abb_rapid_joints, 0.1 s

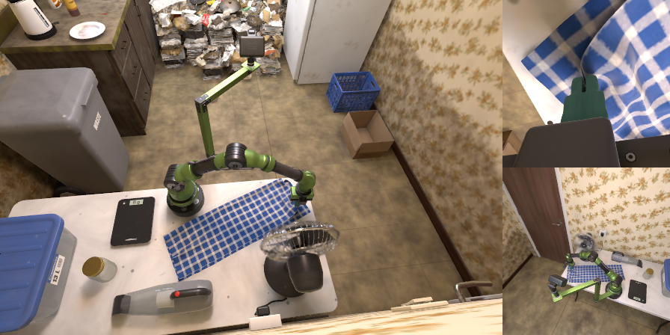R joints -33 48 4 74 -22 68 69, 427 306 783, 0 0 -100, -77 -64 0, 2. Camera 534 -223 1819, -32 44 -84, 78 62 3
MoveAbsJ [-32.9,48.0,4.5,74.5,-22.3,67.8,69.3], vmax, fine, tool0;
g_MoveTo 1.9;

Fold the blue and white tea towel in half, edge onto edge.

MoveAbsJ [-33.4,47.8,3.2,73.8,-21.4,68.6,73.5], vmax, fine, tool0;
g_MoveTo 2.1;
